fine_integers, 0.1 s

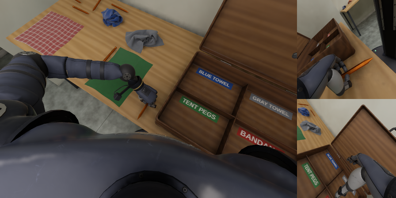R 326 -333 396, 0 0 -100, 100 0 0, 96, tips 15 -12 123, 21 106 124, 4 106 125, -13 107 122, -28 104 102. L 313 47 24, -2 -4 -100, 36 93 -5, 2, tips 18 -33 106, 19 -56 108, 7 -45 64, -10 -42 57, -22 -42 52. Base. Head 10 69. Camera 106 9 641, 36 6 -93, 17 -98 0
32613,-33284,39632,-22212,-22206,-1,9600,1496,-1197,12308,2112,10565,12424,395,10618,12530,-1255,10668,12163,-2816,10436,10223,31257,4749,2368,-5717,-30733,707,212,1796,-3306,10619,1872,-5586,10818,660,-4451,6433,-1042,-4199,5730,-2169,-4163,5205,0,0,0,1737,11987

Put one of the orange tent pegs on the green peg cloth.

32605,-33277,39643,-22215,-22210,-1,9600,1493,-1193,12310,2112,10562,12425,393,10616,12531,-1256,10666,12164,-2816,10434,10224,32185,6552,3858,-4106,-31039,414,0,1805,-3401,10462,1953,-5132,10582,659,-4453,6424,-1061,-4221,5704,-2133,-4161,5198,1,0,1,1734,11986
